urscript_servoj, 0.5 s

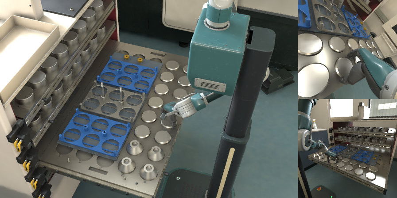R joints -35 12 -32 106 -49 -71 97, 201 -121 24, 0 -1 -100, 68 -73 1, 68, tips 15 5 125, 24 88 126, 6 87 125, -10 40 61, -21 40 55. Torso joints 813. Base. Camera -23 999 1394, 19 -66 -73, -96 -29 1
servoj([-0.6109, 0.2158, -0.5532, 1.8498, -0.8590, -1.2306, 1.6862])
rq_move(75)
set_thumb([0.015, 0.005, 0.125])
set_index([0.024, 0.088, 0.126])
set_middle([0.006, 0.087, 0.125])
set_ring([-0.010, 0.040, 0.061])
set_little([-0.021, 0.040, 0.055])
set_torso([0.813])
set_base([0.000, 0.000, 0.0000])

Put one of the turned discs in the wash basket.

servoj([-0.5903, 0.2492, -0.5529, 1.9824, -0.7957, -1.2732, 1.5213])
rq_move(113)
set_thumb([0.018, 0.044, 0.118])
set_index([0.023, 0.069, 0.124])
set_middle([0.006, 0.070, 0.122])
set_ring([-0.010, 0.041, 0.057])
set_little([-0.021, 0.040, 0.052])
